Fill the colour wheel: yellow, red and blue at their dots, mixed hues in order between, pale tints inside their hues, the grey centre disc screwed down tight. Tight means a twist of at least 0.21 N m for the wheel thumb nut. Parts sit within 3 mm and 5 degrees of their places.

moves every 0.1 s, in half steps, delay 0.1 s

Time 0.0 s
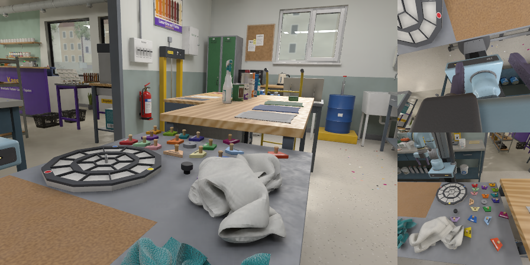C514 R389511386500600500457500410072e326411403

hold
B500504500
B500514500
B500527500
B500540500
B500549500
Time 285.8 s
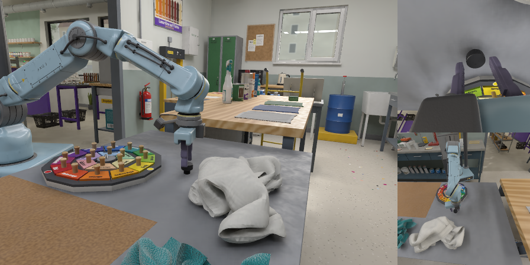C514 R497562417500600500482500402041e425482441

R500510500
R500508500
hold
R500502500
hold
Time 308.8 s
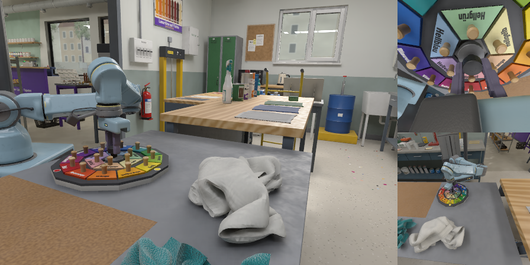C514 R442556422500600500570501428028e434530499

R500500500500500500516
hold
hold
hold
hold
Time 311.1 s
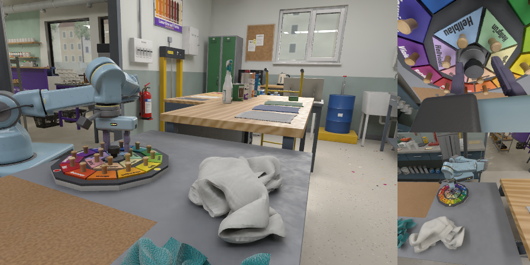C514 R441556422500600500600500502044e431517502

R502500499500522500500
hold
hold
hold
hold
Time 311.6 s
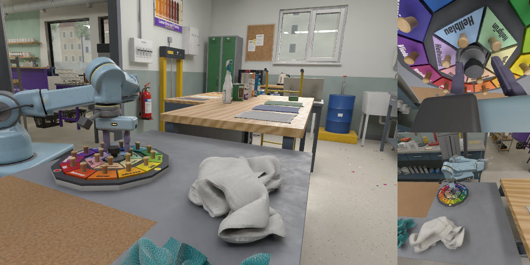C514 R441556422500600500600500492044e432519502

R500500500500516500500
R499502502500532500500
R499502502500538500500
R500500500500538500500
R500500500500538500500
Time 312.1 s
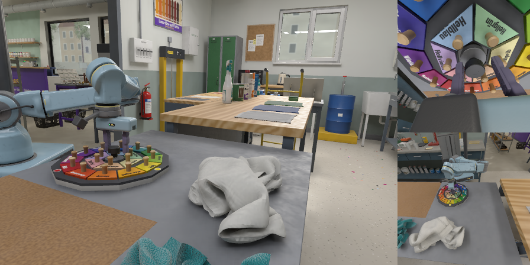C514 R441557422500600500594500467044e432523501

R500500500500536500500
R500500500500522500500
hold
hold
R500500500500500500460
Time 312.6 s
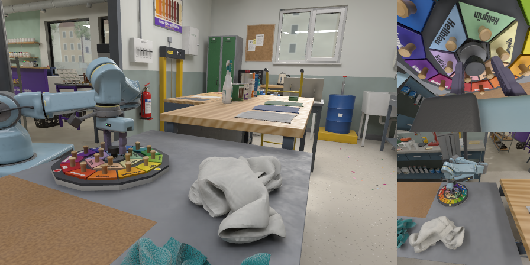C514 R441557422500600500587500451044e433526501

R500500500500500500460
R500500500500500500460
R498500499500500500467
R496500501
R498500499
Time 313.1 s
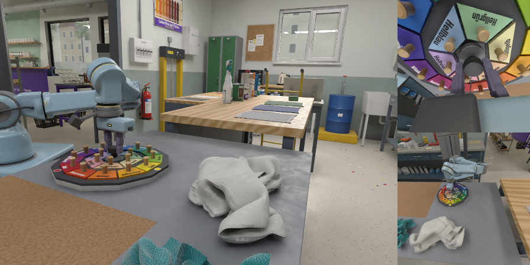C514 R442557422500600500587500451029e433526500

hold
hold
R500500500
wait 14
R500500500502510501500
R500500500502530501500
R498500499499546502500
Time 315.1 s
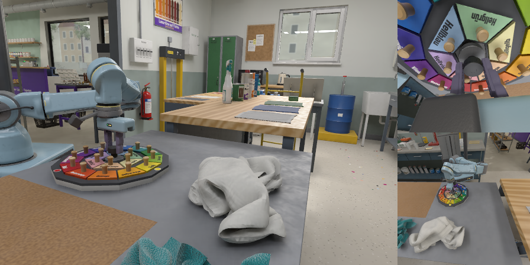C514 R442557422500600501584501445029e434527500

R498500499499538502500
R497500497499518502500
R495500496499506502500
hold
hold
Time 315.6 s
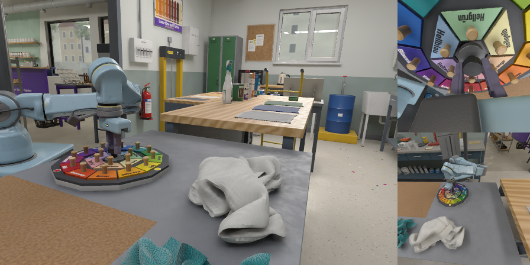C514 R442557422500600501570501429028e434530499

R500500500500500500516
hold
hold
hold
hold
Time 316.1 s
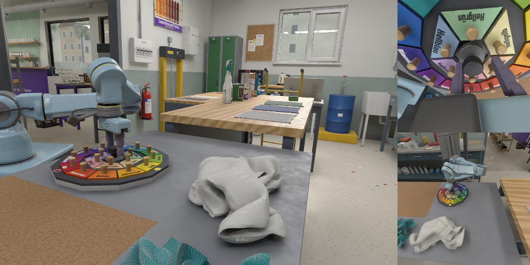C514 R442557422500600501570501429045e434530499

hold
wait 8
R501500498500488500500
R501500498500464500500
R500500500500448500500
R502500501501444498500
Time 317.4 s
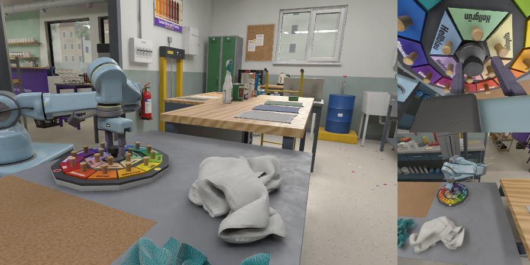C514 R442557422499600501584501446044e433526500

R502500501501444498500
R502500501499444498500
R504500501499442498500
R504500501500442500500
R502500501500444500500
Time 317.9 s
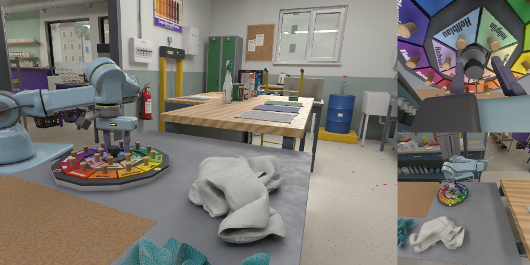C514 R441557422499600500600501496045e431518502

R502500499500522500500
hold
hold
hold
hold
R502502501501514498500
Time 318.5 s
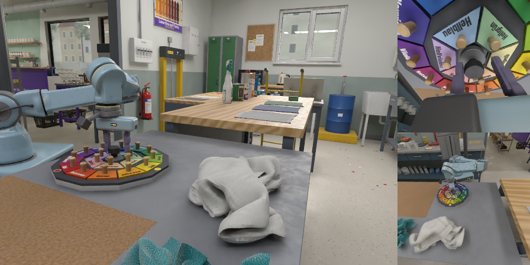C514 R441557422499600500599501486045e432519502

R502502501501532498500
R500502500500538500500
R500502500500538500500
R500500500500538500500
R499500502500534500500e506530495
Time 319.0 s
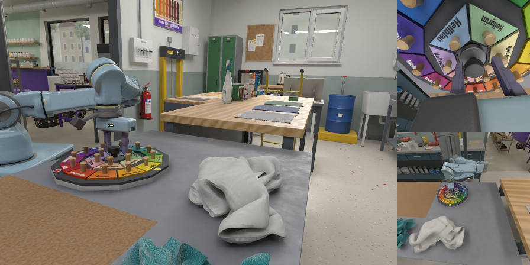C514 R441557422500600501591500458045e433525501

R499500502500522500500e504524495
hold
hold
hold
R500500500500500500460
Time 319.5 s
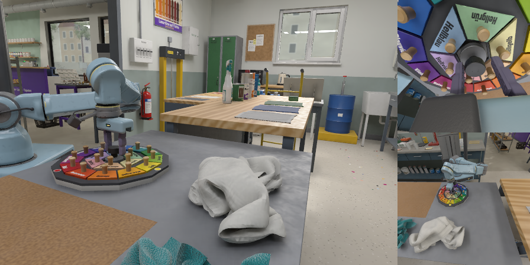C514 R441557422500600501584500446045e433528500

R500500500500500500460
R500500500500500500460
R500500500500500500467
R496500501499500502500
R498500499
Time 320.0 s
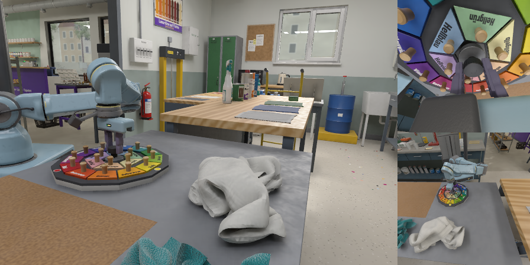C514 R442557422500600501584500446029e433528500

hold
hold
R498500499500500500500
hold
R500500500
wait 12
R500500500500508500500
R500500500500524500500
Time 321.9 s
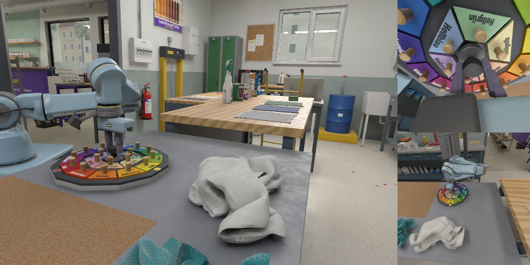C514 R442557422500600501584500446028e433528500

R501500498500534500500
R499500498500530500500
R497500497500516500500
hold
hold
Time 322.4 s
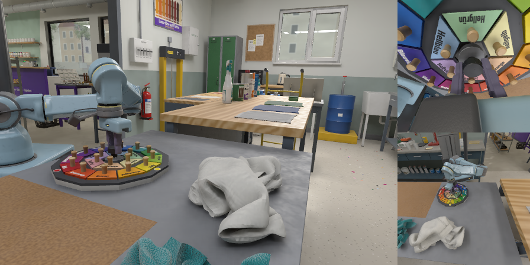C514 R443557423501600501571500430028e434531499

R500500500500500500516
hold
hold
hold
hold
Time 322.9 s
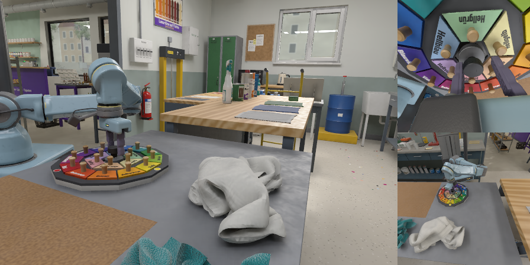C514 R442557423500600501571500430044e434531499

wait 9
R501500498500486500500
R501500498500462500500
R500500500500446500500
R503500503501438498500
R504500501501438498500
